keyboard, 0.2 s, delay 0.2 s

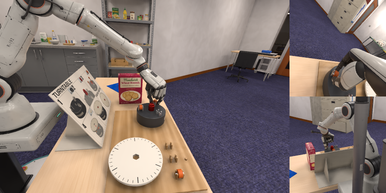R 80 367 686, 0 100 0, 92 -1 -39, 11, tips 21 43 176, 22 87 178, 10 64 89, -14 61 80, -31 60 72. Base. Camera 1208, 2 45 89, 100 -5 0

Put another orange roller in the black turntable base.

> x1 thumb -1 -11 3 index -1 11 3
